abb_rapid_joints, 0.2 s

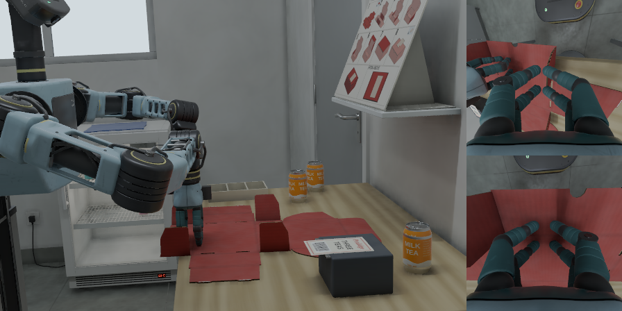R joints 68 24 -83 108 70 -94 -4, 380 -24 18, 0 -1 -100, 6 100 -1, 15, tips 18 -15 131, 19 16 131, -19 16 131, -19 -16 131. L joints 75 68 -82 129 -84 69 145, 364 142 84, -2 -40 -92, 5 91 -40, 2, tips 19 5 128, 19 -13 131, -19 -13 131, -19 5 128. Torso joints 655. Base. Camera 429 -1242 433, 5 98 -18, 100 -6 -5
T_ROB_R: MoveAbsJ [67.9,23.7,-83.4,108.2,69.8,-94.2,-4.1], vmax, fine, tool0;
T_ROB_R: g_MoveTo 15.2;
T_ROB_R: Set_thumb [18.2,-15.2,131.0];
T_ROB_R: Set_index [18.6,16.2,130.9];
T_ROB_R: Set_middle [-18.6,16.2,131.0];
T_ROB_R: Set_ring [-18.6,-15.7,131.0];
T_ROB_L: MoveAbsJ [74.9,68.5,-81.6,129.1,-84.5,69.4,144.7], vmax, fine, tool0;
T_ROB_L: g_MoveTo 1.8;
T_ROB_L: Set_thumb [18.6,5.1,128.1];
T_ROB_L: Set_index [18.6,-12.9,130.8];
T_ROB_L: Set_middle [-18.6,-12.8,131.0];
T_ROB_L: Set_ring [-18.6,4.8,128.1];
Set_torso [654.9];
Set_base [0.0,0.0,0.0];

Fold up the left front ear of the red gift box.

T_ROB_R: MoveAbsJ [67.5,23.3,-84.1,107.5,69.3,-93.8,-4.1], vmax, fine, tool0;
T_ROB_R: g_MoveTo 25.5;
T_ROB_R: Set_thumb [19.2,-15.2,131.0];
T_ROB_R: Set_index [18.6,26.1,133.7];
T_ROB_R: Set_middle [-18.6,26.3,133.8];
T_ROB_R: Set_ring [-18.6,-15.7,131.1];
T_ROB_L: MoveAbsJ [73.8,65.9,-81.9,128.5,-83.5,65.4,145.1], vmax, fine, tool0;
T_ROB_L: g_MoveTo 8.4;
T_ROB_L: Set_thumb [18.6,12.1,131.1];
T_ROB_L: Set_index [18.6,-13.2,130.9];
T_ROB_L: Set_middle [-18.6,-12.6,131.3];
T_ROB_L: Set_ring [-18.6,11.8,131.1];
Set_base [0.1,0.2,0.0];
